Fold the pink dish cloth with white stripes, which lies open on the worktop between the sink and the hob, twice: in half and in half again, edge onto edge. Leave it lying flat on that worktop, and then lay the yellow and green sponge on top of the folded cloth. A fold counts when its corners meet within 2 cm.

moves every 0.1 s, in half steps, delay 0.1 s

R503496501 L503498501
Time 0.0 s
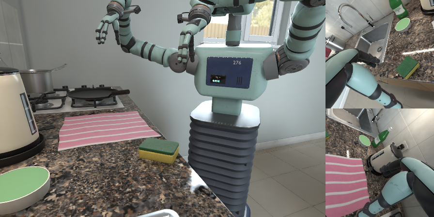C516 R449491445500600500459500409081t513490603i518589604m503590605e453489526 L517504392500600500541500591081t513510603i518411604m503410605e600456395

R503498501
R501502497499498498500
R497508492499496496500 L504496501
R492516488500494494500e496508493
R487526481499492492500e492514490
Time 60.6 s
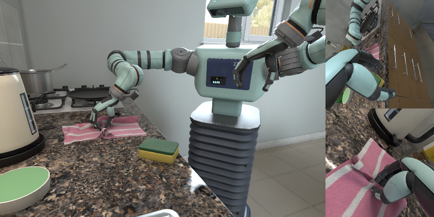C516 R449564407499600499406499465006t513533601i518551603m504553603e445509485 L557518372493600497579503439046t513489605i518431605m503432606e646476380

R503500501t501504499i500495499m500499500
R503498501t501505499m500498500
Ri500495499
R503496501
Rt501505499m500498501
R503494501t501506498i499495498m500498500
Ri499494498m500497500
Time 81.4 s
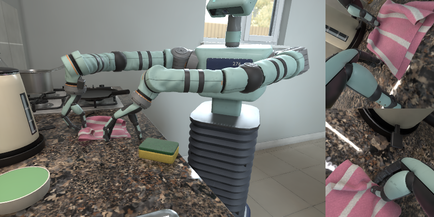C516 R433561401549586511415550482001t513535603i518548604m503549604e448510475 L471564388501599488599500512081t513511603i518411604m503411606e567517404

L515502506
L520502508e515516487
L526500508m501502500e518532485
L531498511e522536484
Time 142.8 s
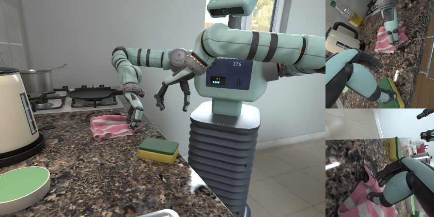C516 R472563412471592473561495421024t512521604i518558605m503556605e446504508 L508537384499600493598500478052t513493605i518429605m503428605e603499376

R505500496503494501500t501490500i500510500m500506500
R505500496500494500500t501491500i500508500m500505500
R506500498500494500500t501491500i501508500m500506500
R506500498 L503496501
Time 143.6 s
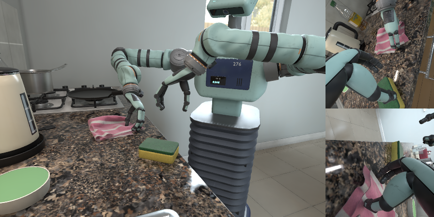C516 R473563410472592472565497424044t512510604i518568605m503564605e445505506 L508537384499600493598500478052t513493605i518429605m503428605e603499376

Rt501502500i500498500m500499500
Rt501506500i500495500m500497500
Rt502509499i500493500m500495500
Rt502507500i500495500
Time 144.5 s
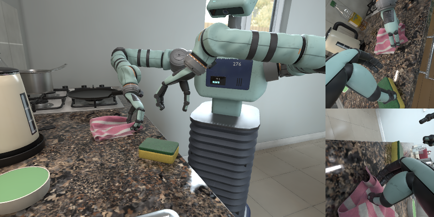C516 R473563410472592472565497424024t512521604i517558605m503556605e445505506 L508537384499600493598500478052t513493605i518429605m503428605e603499376

R503500501t501497500i500502500m500502500
Rt501497501i500503501m500505501
R501500504500498500500t501496501i500504501m500506501
R497500505t502499501i501500500m500502500
R496500506500498500500t502499501
R498500507t502500501i500498500
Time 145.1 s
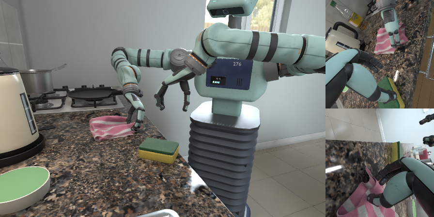C516 R473563411473592472566497425029t511519604i517562606m503561605e445505507 L508537384499600493598500478052t513493605i518429605m503428605e603499376

R498500507499498498500t502505499i500495499m500498499
R497500505497496499500t503511497i499491498m500496499
R496500506497496499500t503514497i500490498m500494499
R498500507499496498500
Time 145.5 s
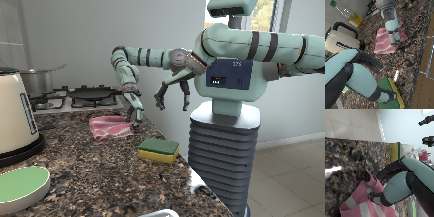C516 R472563412474592471568496426021t511524603i518556605m503559604e446504508 L508537384499600493598500478052t513493605i518429605m503428605e603499376

R498498507499496498500i500495499m500496499
R497496505497494499500t501505499i500496499m500497500
R497496505497492499500i500495499m500496500
R498496507497492499500t501504499
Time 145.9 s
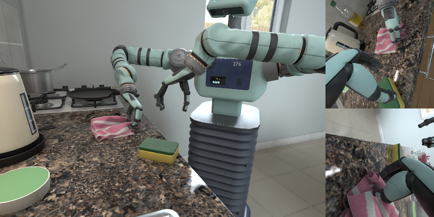C516 R471563413476592469570494429005t513534602i518550603m503553604e446503510 L508537384499600493598500478052t513493605i518429605m503428605e604499376

R500494506501492502500t501505499i500495499m501497500
R499492504503492503500t501506498i499494499m501497499
Rt501507498m500497499
R503494501i499494498m500496499
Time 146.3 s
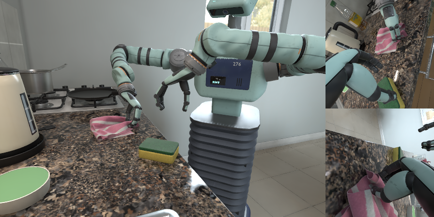C516 R470562414478592468575495434003t513534602i518549604m504551604e446502510 L508537384499600493598500478052t513493605i518429605m503428605e604499376

R503494501t501508497i500493497
R503494501i500493498
R503494501m500497499
R503494501
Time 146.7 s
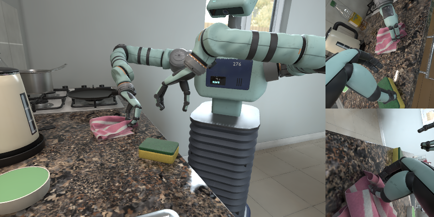C516 R470562414478592468575495434003t513534602i518548604m504550604e446501510 L508537384499600493598500478052t513493605i518429605m503428605e604499376

Rt501509497m500496499
Ri500493497
hold
Ri500492497
Rt501510496
R503496501
R503492501
R503488501
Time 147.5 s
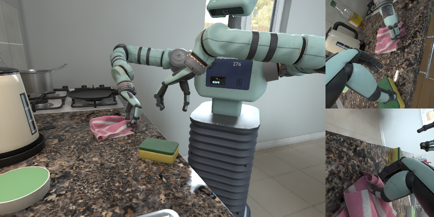C516 R470562414478592468575495434002t513534603i518548604m504549605e446501510 L508537384499600493598500478052t513493605i518429605m503428605e604499376

R501480502
R499474503
R500478500
R502486499
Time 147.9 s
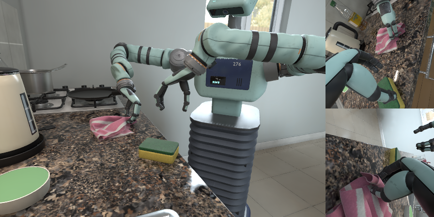C516 R470558414478592468575495434002t513534603i518548604m504549605e447499511 L508537384499600493598500478052t513493605i518429605m503428605e604499376

R503492501
hold
hold
hold
R500492500
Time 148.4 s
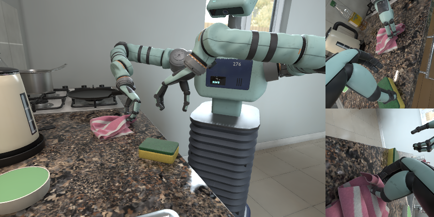C516 R469557414478592468575495434002t513534603i518548604m504549605e447498511 L508537384499600493598500478052t513493605i518429605m503428605e604499376

R498488501
R493480498
R489474497
R491478499
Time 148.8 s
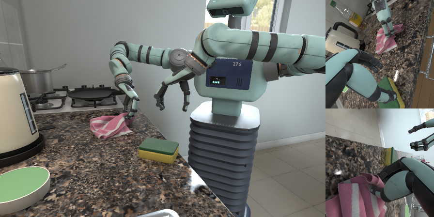C516 R468554414478592468575495434002t513534603i518548604m504549605e447498512 L508537384499600493598500478052t513493605i518429605m503428605e604499376

R496484499
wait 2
R503496501
hold
R503498503 Lt500503500i500497500m500497500
R508506504 L501500502502496499500
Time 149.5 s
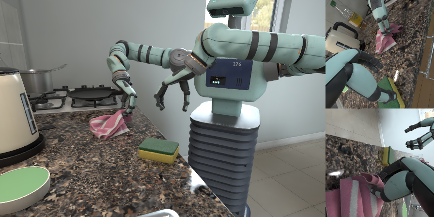C516 R466552413478592468575495434002t513534603i518548604m504549605e447497512 L508537384499600493598500478052t513493605i518429605m503428605e604499376

R511512503 L496502501502492499500
R513516502 L490504501501490497500t500503500i500497500m500497500
R514518504500498500500 L486506502501490497500t500503500m500497500
R512520504 L482508504501490497500t500505500i500495500m500495500
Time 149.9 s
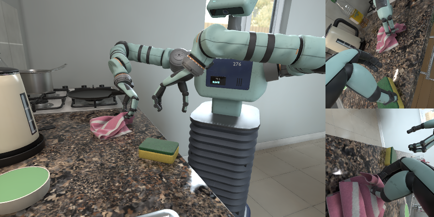C516 R468555414478592468575495434002t513534603i518548604m504549605e447498512 L506538384500600494598499483058t512496605i518425605m503425605e602499376

R511522503 L480510502502490499500t500503500i500497500m500497500
R511522501 L478512503502490499500t500505500i500495500m500495500
R507520502 L478514503501490497500t500503500i500497500m500497500
R505514503 L478512503501490497500t500505500i500495500m500495500
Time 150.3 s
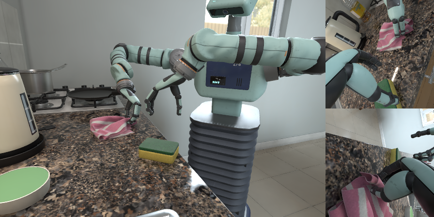C516 R470560414478592468575495434002t513534603i518548604m504549605e446501511 L501541384502600496599497490067t512501605i518421605m503421605e597500378

R504508501 L478512503502490499500t500503500i500497500m500497500
R504502499500504500500t501509497i499493498 L478512505502490499500t500505499i500496500m500495500
R506498498500510500500 L478514505502490499500t500503500m500497500
R508498497500510500500t501505498i499496498m500498499 L480514504499490498500t500505499i500496499m500495500
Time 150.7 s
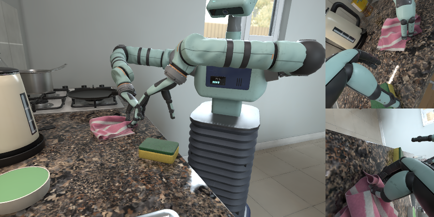C516 R470563414478592468575495434002t513534603i518548605m504549605e446502510 L496544385505600498600495498078t512506605i518415605m503416605e590501381

R505498496498508501500t500498500i499501500m500501500 L480514504501490497500t500502500i500499500m500498500
R505498496498506501500t500492501i500506500m500504500 L482516508502490499500t501502499i500498499m500497500
R505498496500506500500i500505501m500504501 L485518511502490499500e478524516
R505498496501506502500t500489502i500508501m500506501 L487518513e480538515
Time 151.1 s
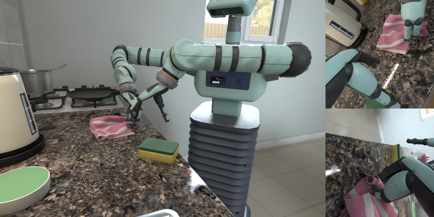C516 R471563413476592469570494429006t513531603i517549605m503550605e446503510 L491548386506600500600494505081t512510603i518412605m503412605e585503385

R507498496501504502500i500506501m500503501 L489518512500496500500i500497499e482540515
R507498496500504500500t501489501i500509500m500505500 L492520513e485536513
R505500496t502492501i500506500m500502500 L492518515e487528513
R505500496501502502500t502490500i500508500m500505500 L494514513e489522510
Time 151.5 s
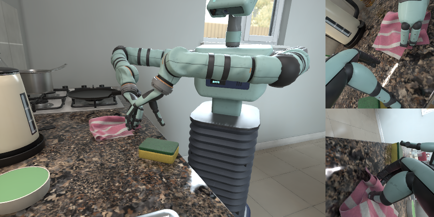C516 R472563412474592470567495426021t511522605i517557605m503556606e446504508 L488553388507600501599493509081t513510603i518413605m503411605e581510388

R506500498i500501500m500502500 L497512511e492518507
R506500498500502500500t503490500i500502500m500505500 L498506507
R505500496t503492500 L499502504
R504500499500502500500
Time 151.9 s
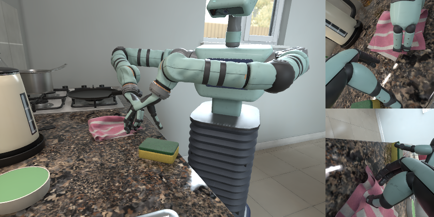C516 R472563411473592471566496425033t511515604i517562605m503560606e445505507 L486556390507600501599493509081t513510603i518411604m503411605e580514389

Rt503496500
Rt504498500
Rt502505500i500497500m500498500
Rt502512499i500493499m500496499
Rt502518498i500490498m500494498
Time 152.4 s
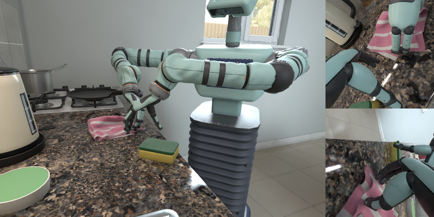C516 R473563411472592471565496424038t512512604i517563605m503562606e445505507 L486557391507600501599493509081t513510603i518411604m503411605e580514389

Ri500491498m500494498
Rt501508499i500496499m500496499
Rt501501500i500499500m500497500
Rt500497501i500501501m500498501
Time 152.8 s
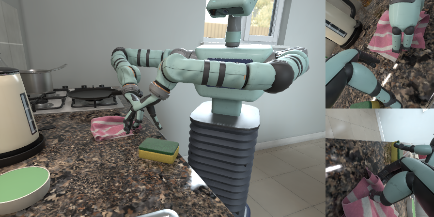C516 R472563411472592471565496424014t513528602i517553603m503556604e445505507 L486557391507600501599493509081t513510603i518411604m503411605e580514389

R503494501t500496501m500499501 L503500508e497512505
R503488501i500501501 L502508520e495530510
R503486501502504499500t500497501 L501512529e494540513
R502490499503516501500t500495501i500504501m500503501 L499514528e490536516
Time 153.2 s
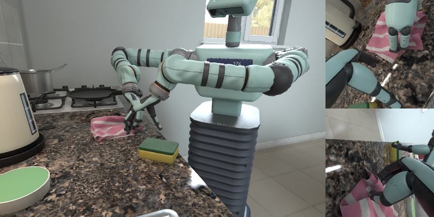C516 R472562411473592471565496424017t512525603i517554605m503554605e445504507 L486558392507600501599493509081t513510603i518411604m503411605e580517390

R501496497501522502500t500493501i500508501m500508501 L497514524e489528518
R502502499t500492500i500509500m500509500 L497512518e492520515
R504506501t500494500m500507500 L499512511e495514510
R504506501 L502508506e496510506
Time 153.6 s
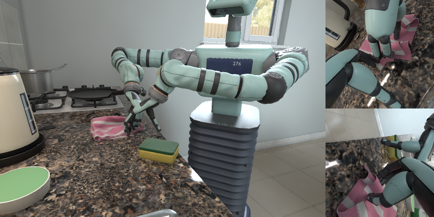C516 R472562411469592475557497418030t512518604i518561606m503560605e445505506 L485561397507600501599493509081t513510603i518411604m503411605e578523393

R503504501 L503504501
hold
Rt502498501
Lm501500500
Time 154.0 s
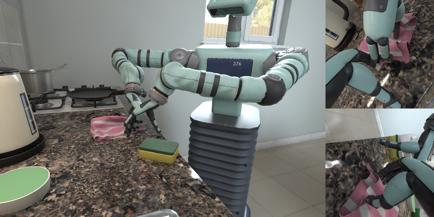C516 R473563411469592475557497418035t511516604i517563605m503564605e445506506 L485563398506600500599494509081t513510603i518411604m503410605e578525393

L503502501
Rt503498501i501501501
Lm501499501
Rt502500500
R499502503t502506499i500496499m500497499
R497502505499498498500t502512498i500492499m500495499
R498502507499496498500t502515497i500490498m500494499
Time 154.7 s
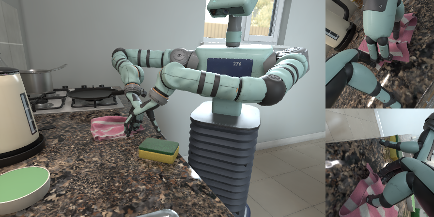C516 R472563411469592475557497418034t512517604i518563606m503563605e445506506 L485563398506600500599494509081t513510603i518411604m503410605e578525393

R498502507500496500500t502513497i500492498m500495499
R498500507500494500500t502510497i500493498m500495499
R498500507497494499500i500495499m500496499
R498500507497494499500t501504500m500497500 Lm502499501
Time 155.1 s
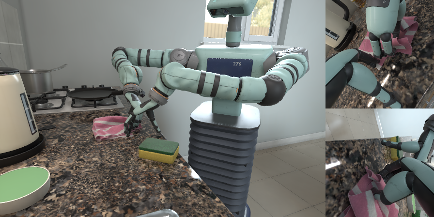C516 R472563412471592474560496420011t513532601i518553603m503557604e445505508 L485563398506600500599494509081t513510603i518411604m503411605e578525393

R498498507500492500500i500497500m500497500
R498498507500492500500t500503500i500496500m500497500 Lm501499500
R497498505500490500500t500504499m500497500 Lm501499500
R497498505500488500500t500505499i500495499m500497500
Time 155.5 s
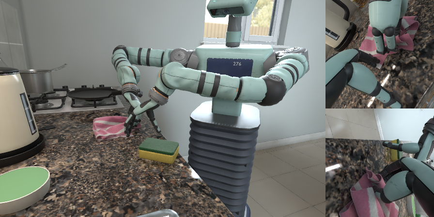C516 R471563413473592471564495423005t514534601i518551604m503553604e446503509 L485562398506600500599494509081t513510603i518411604m504410606e578525393

R498496507500486500500i500495499m500497500
R498496507500482500500t501505498i500494498m500496499
R497494505500484500500t501506498 Lm500499500
R499494503500492500500i499494498
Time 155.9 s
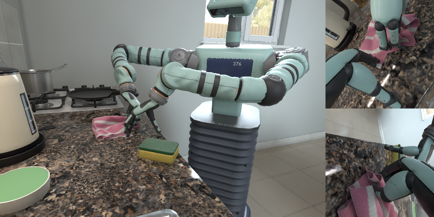C516 R470563415476592468572495431003t513535602i518550604m503551604e446501510 L485562398506600500599494509081t513510603i518411604m504410605e578525393

R503494501m500497499
R503494501
R502494499
R502494499t501507497i500493498
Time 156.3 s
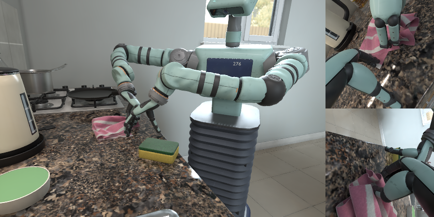C516 R470562415477592468574495433002t514535602i517550604m503550604e446501511 L485563398506600500599494509081t513510603i518411604m504410605e578525393

hold
hold
R501490502t501507498
R496482501
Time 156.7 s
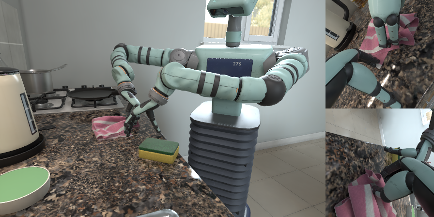C516 R470562415477592468574495433002t514535602i518549604m503550604e446501511 L485563398506600500599494509081t513510603i518411604m504410605e578525393

R494478502
R494474502t501508497m500497499
R492472503 Lm500499500
R492472501
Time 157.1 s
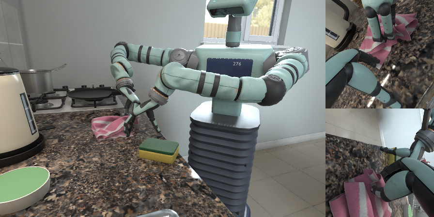C516 R469557415477592468574495433002t514535602i518550604m503550604e447498512 L485563398506600500599494509081t513510603i518411604m504410605e578525393

R492472501m501496499
R492472501
R491472499i499493498
R493474498
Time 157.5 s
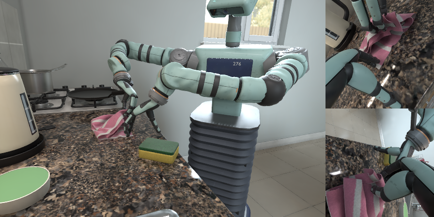C516 R466552415478592468574495433002t514535602i518550604m504549604e448495513 L485563398506600500599494509081t513510603i518411604m504410605e578525393

R493478498i500492498
R496482499i500492497
Rt500509497
hold
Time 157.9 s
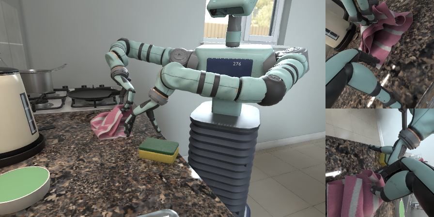C516 R465547415478592468574495433002t514535602i518549605m504549604e448494514 L485563398506600500599494509081t513510603i518411604m504410605e578525393

Lm500499501
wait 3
R500496500
hold
L504494499
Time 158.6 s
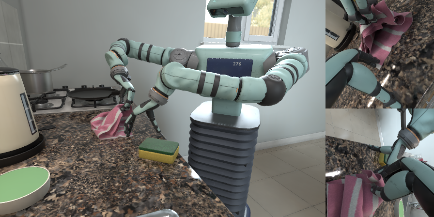C516 R464547415477592468574495433002t514535603i518549605m504549605e448494514 L485562398506600500599494509081t513510603i518411604m503410606e578525393

R503498501 L504482499
L508466493
L517450488500504500500t500498501i500502500m500502499
R508500497 L532438481499510503500t500495502m500502500
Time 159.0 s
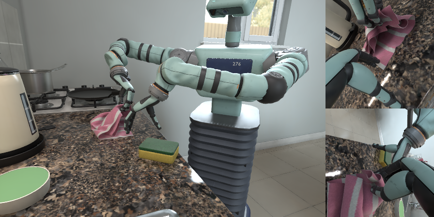C516 R464547414478592468574495433002t514535603i518549605m504549605e448494514 L485558397507600500599493509081t513510603i518411604m504409606e579523392

R512506492 L546436472497516503500t500498501
R515510489 L556440467495518504500t499496501i500503500m500505500
R515514489e494516481 L563446467497520503500t500496500i500503499m500506499
R517516488e494514481 L566454470497520503500t500495500i500506499m500510500
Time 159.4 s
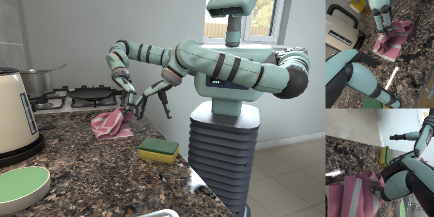C516 R466550413477592468574495433002t514535603i518549605m504549605e447496512 L495545390504600497600496497077t513506605i518419607m504414606e587517385

R515516489 L568462471497520503500t500495500i500506499m500505500
R516518491 L561472475497520503500t500491500i500507499m500509500
R515518493 L549478482497520503500t500496500i500504500m500505500
R513520496 L528486491499514503500t500497500i500503500m500505500
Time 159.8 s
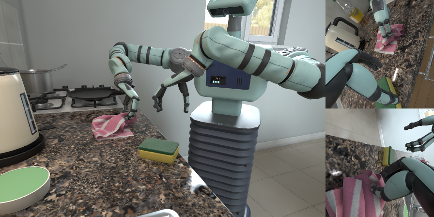C516 R469554410478592468574495433002t514535603i518549605m504549605e446499508 L508538384499600493598499482061t513498605i518426605m504423605e600515378

R514520498 L512494498t500497500m500504500
R512516498 L504498501500500500500i500502500m500501500
R508512499 L503498501t500501500i500501500m500501500
R506506500 Lt500501500
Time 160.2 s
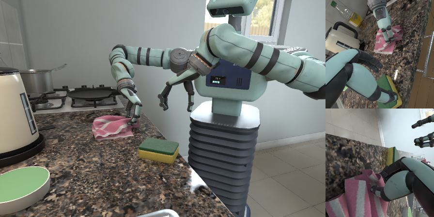C516 R471559409478592468574495433002t514535603i518549605m504549605e445502506 L510537383498600493598500478055t513495605i517428605m504427605e603515376

Lt500496500i500502500m500502500
Lt500498500i500499500m500501500
Lt500498500i500502500m500501500
Li500499500
R504498499
R509506497500502500500
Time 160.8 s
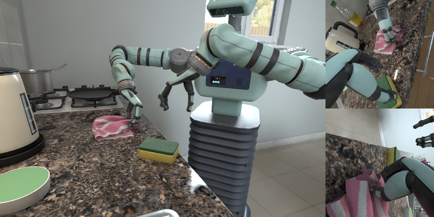C516 R472559409477592468574495433002t514535603i518549605m504549605e445503506 L511537383498600493598500478052t513493605i517430605m504428605e603515376

R511512496
R508512497500502500500
R506508498500504500500
R506504498500512500500
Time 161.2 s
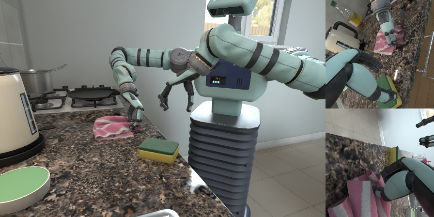C516 R473562408477592468574495432002t513535603i518549605m504549605e445505504 L511537383498600493598500478053t513493605i517429605m504428605e603515376

R506500498500520500500
R507498496501520502500t500504498i500495498m500498499
R506498494501516502500t500495501i500501500m500502500
R504498494501514502500t500491502i500504501m499504501
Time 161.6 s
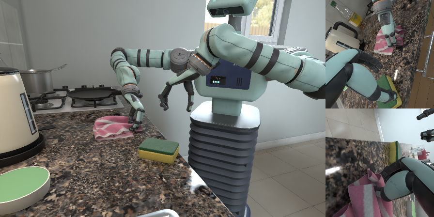C516 R473563407473592471565495424002t513535603i518549605m504549605e445506503 L511537384498600493598500478053t513493605i517429605m504428605e603515376

R505498496501512502500t500490502i500506501m499505501 L503496501
R505498496500508500500t500488502i500507501m500505501
R505498496500508500500t501490501i500503500m500503500
R503498495501508502500t501488500i500504500m500505500
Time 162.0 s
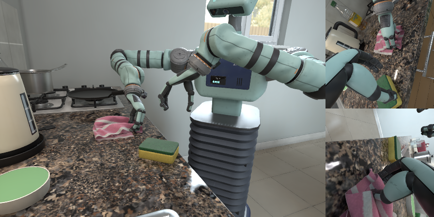C516 R474563406470592474558496419015t512527604i518554605m503554605e445508501 L511537383498600493598500478053t513493605i517429605m504428605e603515376

R504500494t502491500i500501500m500502500
R505500496500504500500t502489500i500505500m500505500
R505498496500506500500t502492500i500503500
R505498496t503491500i500506500m500505500
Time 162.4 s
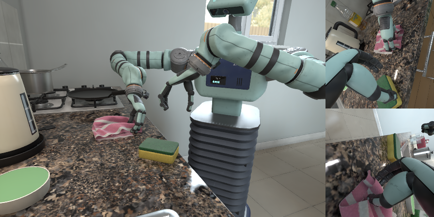C516 R475563405469592476554496416028t511517604i518558605m503558605e445509500 L511537383498600493598500478053t513493605i517429605m504428605e603515376

R503500497500502500500i500504500m500504500
hold
hold
Rt503499501
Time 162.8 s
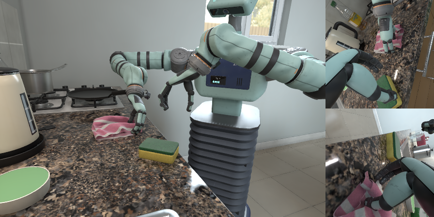C516 R475563404468592477552497415041t512510604i518563605m503563605e445510498 L511537383498600493598500478053t513493605i517429605m504428605e603515376

Rt503500501
Rt503501501
R503500501t503502501
R503498501500500500500t503503500
R503490501t503503500
R501486502501500497500t501504500i500498500m500498500
R499488504504502492500i500497500
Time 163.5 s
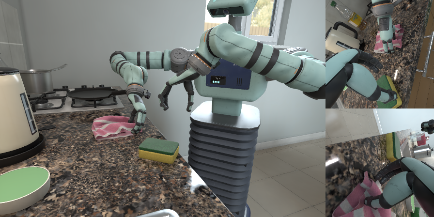C516 R475562404468592477552497415038t514513605i518563605m503564605e445510498 L510537383498600493598500478053t513493605i517429605m504428605e603515376

R498492507504504488500t498501500i500499500m500499500
R496494508506506487500t499505500i500497500m500497500
R494494506506506487500t500505499i500497499
R496496506506506485500t500501500i500499500m500499500
